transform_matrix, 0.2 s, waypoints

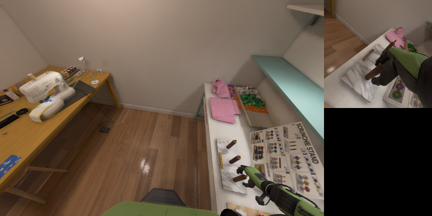R 282 -435 866, 1 0 -100, 100 5 1, 39, tips 15 20 125, 24 74 126, 6 74 125, -10 41 66. Base. Head 5 48. Camera 129 6 1582, 67 6 -74, 9 -100 0
matrix: -0.047 0.999 0.011 0.282 0.999 0.047 0.001 -0.435 0.000 0.011 -1.000 0.866; gripper: 0.039; thumb: 0.015 0.020 0.125; index: 0.024 0.074 0.126; middle: 0.006 0.074 0.125; ring: -0.010 0.041 0.066
base: 0.000 0.000 0.000
head: 0.086 0.837

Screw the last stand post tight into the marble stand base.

matrix: -0.046 0.999 0.011 0.282 0.999 0.046 0.001 -0.435 0.000 0.011 -1.000 0.865; gripper: 0.036; thumb: 0.015 0.025 0.125; index: 0.024 0.070 0.126; middle: 0.006 0.070 0.125
head: 0.087 0.840
